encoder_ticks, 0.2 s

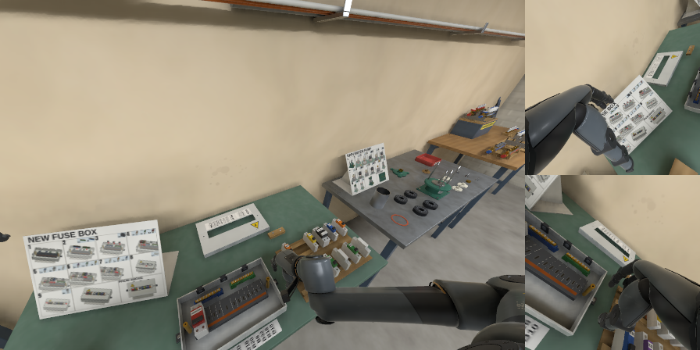R joints 13 71 -63 133 3 -55 72, 414 -165 976, 0 0 -100, 97 23 0, 33, tips 17 12 123, 27 80 125, 6 44 75, -13 40 66. L joints -21 73 49 122 91 -84 2, 430 465 1302, 0 0 -100, -97 26 0, 96, tips 17 13 122, 29 -106 123, 6 -107 125, -18 -107 121. Torso joints 832. Base. Head -14 34. Camera 136 -22 1605, 80 -20 -56, -25 -97 0
2194,2855,1334,3563,2082,1428,2872,33,17,12,123,27,80,125,6,44,75,-13,40,66,1806,2883,2605,3436,3080,1090,2067,96,17,13,122,29,-106,123,6,-107,125,-18,-107,121,832,0,0,2048,1885,2439

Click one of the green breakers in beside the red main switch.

2160,2956,1375,3553,2108,1535,2881,33,17,12,124,27,80,125,6,43,75,-13,41,66,1806,2884,2605,3436,3081,1089,2067,96,17,13,122,29,-106,123,6,-107,125,-18,-107,121,831,0,0,2048,1885,2438
